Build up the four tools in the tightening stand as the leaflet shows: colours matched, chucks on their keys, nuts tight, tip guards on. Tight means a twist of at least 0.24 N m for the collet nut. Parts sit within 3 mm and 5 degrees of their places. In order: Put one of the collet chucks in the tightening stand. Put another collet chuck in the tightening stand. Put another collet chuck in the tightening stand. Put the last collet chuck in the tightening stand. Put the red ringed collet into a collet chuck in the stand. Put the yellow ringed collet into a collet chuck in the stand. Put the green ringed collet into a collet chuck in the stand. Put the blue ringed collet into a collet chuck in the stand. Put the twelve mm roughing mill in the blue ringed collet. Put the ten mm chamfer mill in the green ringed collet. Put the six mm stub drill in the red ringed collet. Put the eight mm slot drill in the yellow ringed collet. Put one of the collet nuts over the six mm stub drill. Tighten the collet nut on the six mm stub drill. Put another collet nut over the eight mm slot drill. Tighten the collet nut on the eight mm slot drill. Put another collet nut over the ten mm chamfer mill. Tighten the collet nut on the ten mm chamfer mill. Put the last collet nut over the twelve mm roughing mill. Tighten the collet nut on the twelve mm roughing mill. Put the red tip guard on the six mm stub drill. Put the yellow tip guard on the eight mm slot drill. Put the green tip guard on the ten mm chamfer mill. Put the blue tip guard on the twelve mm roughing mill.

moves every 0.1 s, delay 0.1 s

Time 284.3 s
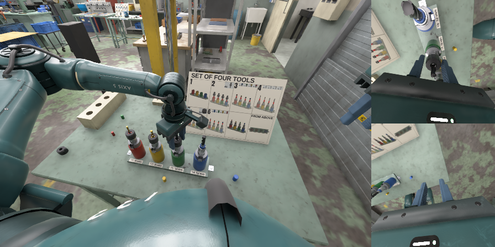C546 R598556303500600500595500469031e632525241 L493597319500600500437500423042e418532319 E512546

hold
hold
hold
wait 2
L500501500500519500490
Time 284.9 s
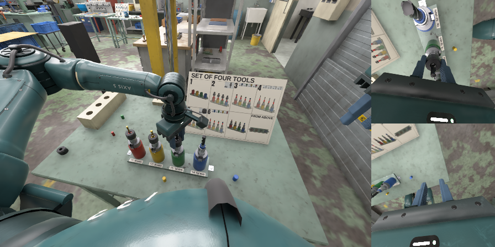C546 R598556303500600499595500469031e632525241 L493597319500600500435500424034e418532319 E512546

L500501500500538500500
L500501500500549500500
L500501500500554500500e500499500
L500501500500556500500e500498500
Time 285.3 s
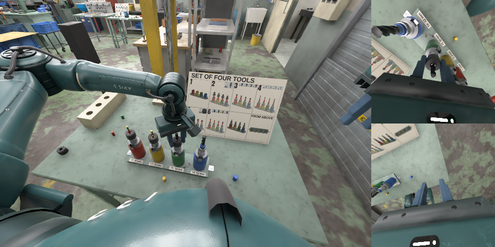C546 R598556303500600499595500469031e632525241 L493597319500600500402500478034e418533319 E512546

L500501500500556500500
L500501500500556500500
L500501500500557500500
L500501500500557500500e499500500
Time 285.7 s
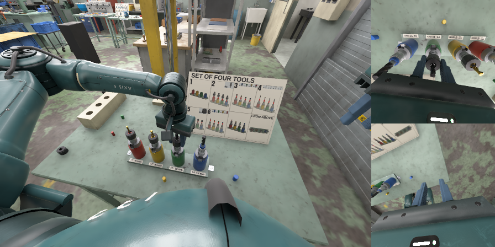C546 R598556303500600500595500469031e632525241 L492597318500600500418500557034e418533319 E512546

L500501500500556500500e500498500
L500501500500556500500e499499500
L500501500499557500500e499501500
L499501500499557500500e500501500
